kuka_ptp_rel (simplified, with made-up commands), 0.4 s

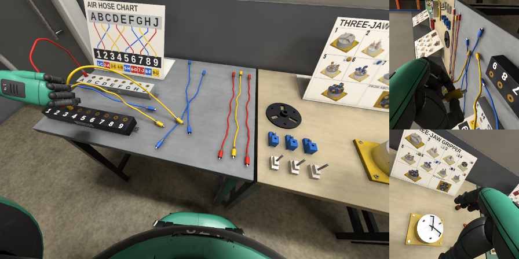R joints 71 124 -26 114 -78 88 -148, 296 -501 423, 1 0 -100, 86 -51 1, 96, tips 15 -12 123, 21 106 124, 4 106 125, -13 107 122, -28 104 102. L joints -10 54 38 109 111 -86 -117, 421 383 176, 71 -20 -68, 27 96 -1, 1, tips 17 -35 105, 18 -57 108, 7 -45 63, -10 -43 56, -22 -42 51. Torso joints 251. Base. Head 5 48. Camera 127 7 473, 57 6 -82, 8 -100 -1

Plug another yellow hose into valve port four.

R: PTP_REL {A1 -0.05, A2 -0.03, A3 0.02, A4 -0.03, A5 -0.02, A6 -0.01, A7 0.01}
L: PTP_REL {A1 -1.64, A2 -4.65, A3 2.69, A4 0.97, A5 -5.00, A6 5.32, A7 0.86}
L: GRIP(0.0)
L: SET_thumb({thumb_x -0.3, thumb_y 1.5, thumb_z 1.7})
L: SET_index({index_x -0.3, index_y 0.0, index_z -0.2})
